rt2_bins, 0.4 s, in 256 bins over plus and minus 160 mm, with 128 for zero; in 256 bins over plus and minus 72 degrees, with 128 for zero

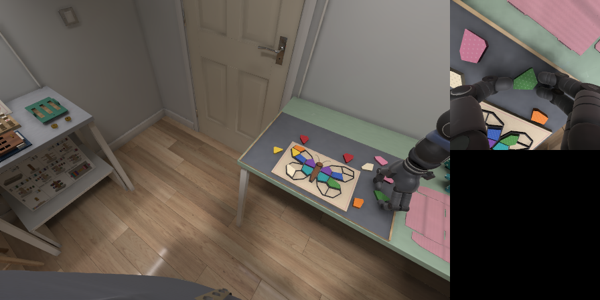R 731 -335 17, 1 1 -100, -95 -30 -1, 43, tips 0 -33 159, 15 32 160, -15 32 160. Camera 128 27 718, 60 29 -75, 43 -90 -1

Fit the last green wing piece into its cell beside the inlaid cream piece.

0 128 128 127 128 128 128 183 128 128 128 128 128 128 128 128 128
